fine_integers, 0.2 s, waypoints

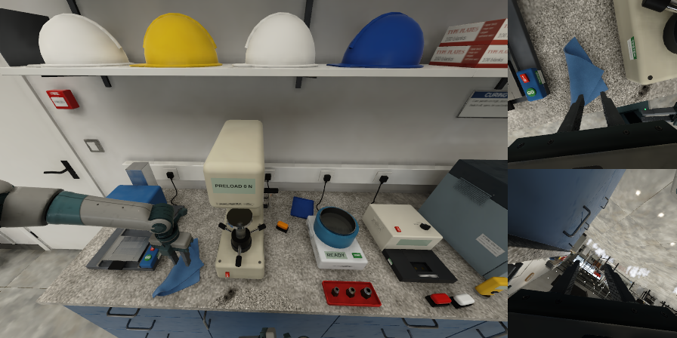R 257 88 800, 0 96 -27, -87 -13 -48, 60. L 477 294 987, 1 0 -100, -10 -99 0, 40. Camera 142 4 1657, 83 2 -56, 3 -100 0
25683,8842,79951,-16487,9605,7281,6048,47689,29438,98705,31352,-1585,197,3979

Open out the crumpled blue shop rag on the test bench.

25693,8811,79945,-16489,9606,7280,6048,46689,29199,98804,31252,-2676,170,3979
